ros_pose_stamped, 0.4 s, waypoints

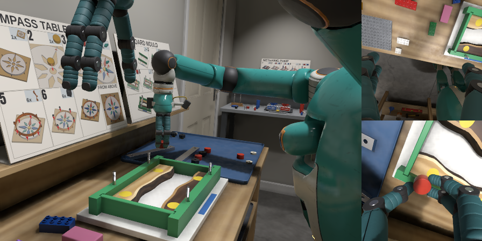R 521 -129 985, 0 0 -100, -35 94 0, 19, tips 0 -19 145, 12 18 146, -12 15 146. L 470 337 1199, 0 0 -100, 0 -100 0, 126, tips 0 75 145, 12 -74 147, -12 -74 147. Base. Camera 298 702 1218, 19 -96 -19, -98 -20 5
right_pose: {position: {x: 0.5206, y: -0.1287, z: 0.9847}, orientation: {x: 0.178, y: -0.984, z: 0.000, w: 0.002}}
right_gripper: {position: 0.0187}
right_thumb: {thumb_x: 0.0000, thumb_y: -0.0194, thumb_z: 0.1452}
right_index: {index_x: 0.0115, index_y: 0.0180, index_z: 0.1465}
right_middle: {middle_x: -0.0115, middle_y: 0.0149, middle_z: 0.1460}
left_pose: {position: {x: 0.4700, y: 0.3368, z: 1.1991}, orientation: {x: 1.000, y: 0.001, z: 0.000, w: 0.000}}
left_gripper: {position: 0.1261}
left_thumb: {thumb_x: 0.0000, thumb_y: 0.0751, thumb_z: 0.1454}
left_index: {index_x: 0.0115, index_y: -0.0741, index_z: 0.1465}
left_middle: {middle_x: -0.0115, middle_y: -0.0741, middle_z: 0.1465}
base: {forward: 0.0000, left: 0.0000, turn_left: 0.000}

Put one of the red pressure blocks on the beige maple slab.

right_pose: {position: {x: 0.5185, y: -0.1039, z: 0.9624}, orientation: {x: 0.060, y: -0.998, z: 0.001, w: 0.002}}
right_gripper: {position: 0.0038}
right_thumb: {thumb_x: 0.0000, thumb_y: -0.0098, thumb_z: 0.1421}
right_index: {index_x: 0.0115, index_y: 0.0092, index_z: 0.1436}
right_middle: {middle_x: -0.0115, middle_y: 0.0086, middle_z: 0.1441}
left_pose: {position: {x: 0.4699, y: 0.3365, z: 1.1992}, orientation: {x: 1.000, y: 0.001, z: 0.000, w: 0.000}}
base: {forward: -0.0001, left: -0.0002, turn_left: 0.000}
